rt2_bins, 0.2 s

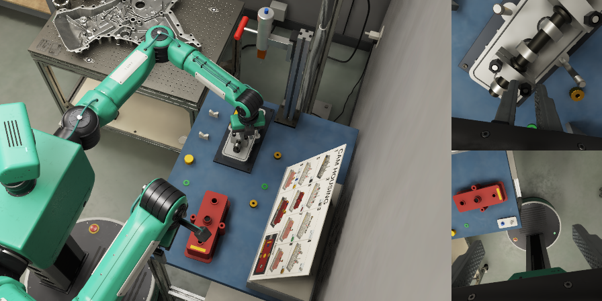R 501 -18 524, 0 0 -100, 0 -100 0, 110. L 514 531 109, 0 0 -100, 86 50 0, 21. Base. Camera 747 -351 1672, -16 45 -88, 94 34 1

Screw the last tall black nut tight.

0 128 128 128 128 128 128 0 128 128 128 128 128 105 255 128 128 128
